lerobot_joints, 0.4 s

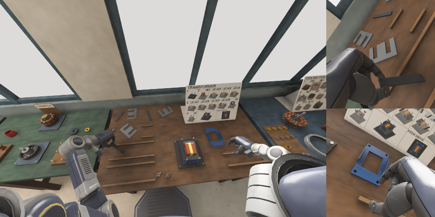R joints -51 -51 74 95 78 -52 -31, 309 -444 887, 1 18 -98, 100 -2 0, 24, tips 15 20 124, 15 74 125, 6 43 74, -10 41 66, -21 39 59. L joints 14 3 16 101 31 -84 -57, 417 280 890, 0 0 -100, -87 49 0, 6, tips 15 -32 124, 15 -61 126, 7 -45 63, -10 -43 56, -22 -42 51. Torso joints 682. Base. Camera 109 -9 1543, 65 -7 -76, -10 -99 0
{"right_j1.pos": -51.0, "right_j2.pos": -51.5, "right_j3.pos": 73.8, "right_j4.pos": 95.4, "right_j5.pos": 77.6, "right_j6.pos": -51.9, "right_j7.pos": -31.5, "right_grip.pos": 25, "right_thumb_x.pos": 15.2, "right_thumb_y.pos": 19.8, "right_thumb_z.pos": 124.4, "right_index_x.pos": 14.6, "right_index_y.pos": 73.6, "right_index_z.pos": 125.2, "right_middle_x.pos": 6.5, "right_middle_y.pos": 43.4, "right_middle_z.pos": 74.0, "right_ring_x.pos": -9.9, "right_ring_y.pos": 40.6, "right_ring_z.pos": 65.9, "right_little_x.pos": -21.3, "right_little_y.pos": 39.0, "right_little_z.pos": 59.2, "left_j1.pos": 14.3, "left_j2.pos": 2.8, "left_j3.pos": 16.1, "left_j4.pos": 101.3, "left_j5.pos": 30.8, "left_j6.pos": -84.1, "left_j7.pos": -57.5, "left_grip.pos": 6, "left_thumb_x.pos": 15.0, "left_thumb_y.pos": -32.4, "left_thumb_z.pos": 124.1, "left_index_x.pos": 15.4, "left_index_y.pos": -61.2, "left_index_z.pos": 125.6, "left_middle_x.pos": 6.9, "left_middle_y.pos": -45.2, "left_middle_z.pos": 62.8, "left_ring_x.pos": -10.0, "left_ring_y.pos": -43.2, "left_ring_z.pos": 55.6, "left_little_x.pos": -21.9, "left_little_y.pos": -41.6, "left_little_z.pos": 50.6, "t1.pos": 681.9, "forward.pos": 0.0, "left.pos": 0.0, "turn_left.pos": 0.0}

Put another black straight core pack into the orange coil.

{"right_j1.pos": -51.0, "right_j2.pos": -51.5, "right_j3.pos": 73.8, "right_j4.pos": 95.4, "right_j5.pos": 77.6, "right_j6.pos": -51.9, "right_j7.pos": -31.5, "right_grip.pos": 25, "right_thumb_x.pos": 14.6, "right_thumb_y.pos": 19.8, "right_thumb_z.pos": 124.4, "right_index_x.pos": 14.4, "right_index_y.pos": 73.2, "right_index_z.pos": 125.2, "right_middle_x.pos": 6.4, "right_middle_y.pos": 43.5, "right_middle_z.pos": 74.1, "right_ring_x.pos": -10.0, "right_ring_y.pos": 40.9, "right_ring_z.pos": 65.9, "right_little_x.pos": -21.1, "right_little_y.pos": 38.9, "right_little_z.pos": 58.8, "left_j1.pos": 13.2, "left_j2.pos": 1.0, "left_j3.pos": 15.1, "left_j4.pos": 105.6, "left_j5.pos": 30.5, "left_j6.pos": -85.2, "left_j7.pos": -54.3, "left_grip.pos": 0, "left_thumb_x.pos": 16.1, "left_thumb_y.pos": -45.0, "left_thumb_z.pos": 119.8, "left_index_x.pos": 17.5, "left_index_y.pos": -47.9, "left_index_z.pos": 121.4, "left_middle_x.pos": 6.9, "left_middle_y.pos": -45.2, "left_middle_z.pos": 62.6, "left_ring_x.pos": -10.1, "left_ring_y.pos": -43.5, "left_ring_z.pos": 55.5, "left_little_x.pos": -21.5, "left_little_y.pos": -41.6, "left_little_z.pos": 50.5, "t1.pos": 682.0, "forward.pos": 0.0, "left.pos": 0.0, "turn_left.pos": 0.0}
